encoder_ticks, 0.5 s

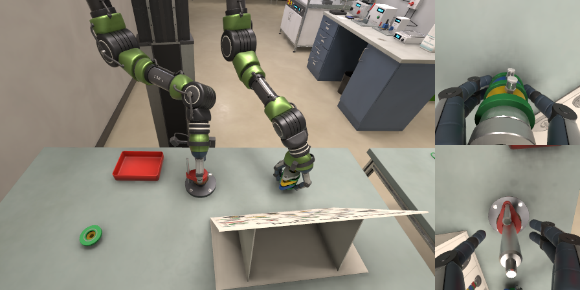R joints -40 10 79 -34 -65 -121, 491 49 949, 0 0 -100, -98 20 0, 73, tips 0 -46 146, 12 45 146, -12 44 147. L joints 13 11 65 -21 -40 -147, 561 358 878, 0 0 -100, 83 56 0, 49, tips 0 33 145, 12 -33 146, -12 -34 146. Torso joints 842. Base. Camera 919 -17 1482, -68 19 -70, 24 97 4
1594,2160,2942,1663,1308,677,73,0,-46,146,12,45,146,-12,44,147,2195,2172,2789,1809,1596,372,49,0,33,145,12,-33,146,-12,-34,146,842,0,0,2048

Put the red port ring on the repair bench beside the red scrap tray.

1594,2170,2868,1643,1363,719,61,0,-39,146,12,38,146,-12,38,147,2195,2171,2791,1810,1595,372,34,0,17,141,12,-21,144,-12,-21,144,842,0,0,2048
